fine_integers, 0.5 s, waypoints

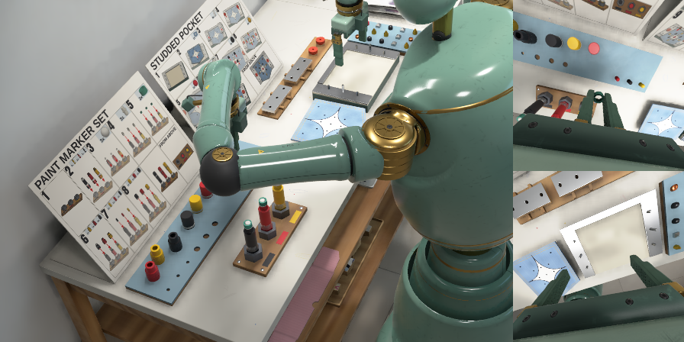R 466 -242 143, 0 0 -100, 0 -100 0, 110. L 498 241 160, 1 0 -100, 17 -99 0, 17. Base. Camera -441 1212 1379, 48 -54 -69, -81 -58 -11
46584,-24231,14324,31395,20,-17,11000,49768,24146,15959,-31266,-2678,-102,1738,0,0,0

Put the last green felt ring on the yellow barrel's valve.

46568,-24216,14343,31390,20,-7,11000,40336,24236,16990,-31246,-2692,12,0,13,5,-1
